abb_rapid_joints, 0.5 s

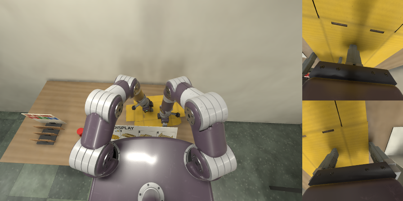R joints -20 48 59 68 -17 2 -60, 364 -78 14, 4 0 -100, -99 -12 -4, 94. L joints -15 60 47 57 67 20 -133, 444 13 19, 4 -34 -94, 99 11 1, 0. Torso joints 855. Base. Camera 5 2 915, 51 1 -86, 3 -100 0
T_ROB_R: MoveAbsJ [-20.3,48.0,59.3,68.0,-16.6,2.4,-59.9], vmax, fine, tool0;
T_ROB_R: g_MoveTo 94.0;
T_ROB_L: MoveAbsJ [-14.9,60.1,46.9,56.8,66.8,20.4,-133.2], vmax, fine, tool0;
T_ROB_L: g_MoveTo 0.0;
Set_torso [855.2];
Set_base [0.0,0.0,0.0];

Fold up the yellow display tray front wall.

T_ROB_R: MoveAbsJ [-20.3,45.9,62.7,64.9,-18.2,2.6,-58.5], vmax, fine, tool0;
T_ROB_L: MoveAbsJ [-14.9,62.3,46.4,55.4,66.8,20.4,-133.1], vmax, fine, tool0;
Set_torso [854.0];
Set_base [0.2,0.0,0.0];
